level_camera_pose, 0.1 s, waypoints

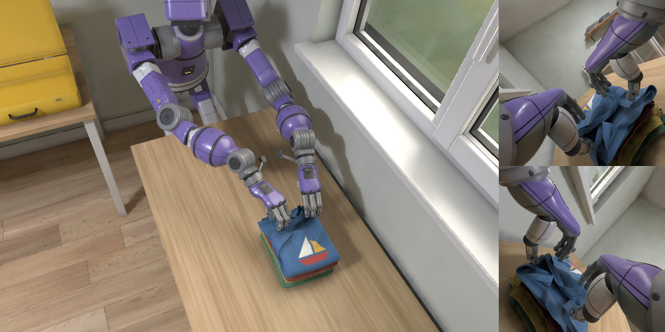R 129 1102 684, 23 89 -40, 62 -45 -64, 40, tips 15 19 124, 21 74 125, 4 74 125, -13 75 122. L 222 1099 725, 14 89 -44, -5 45 89, 39, tips 15 -20 124, 21 -74 125, 4 -74 125, -13 -75 122. Base. Camera 2013, 3 77 63, 100 -3 0
R532776421523589460562455436040t500500500i500500500m500500500r500500500 L556775431514589456495545589039t500500500i500500500m500500500r500500500 B500500500

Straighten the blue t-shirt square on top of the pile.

R532776421523589460562455436038t500502500i500498500m500498500r500497500 L556775431514589456494545589037t500498500i500502500m500502500r500503500
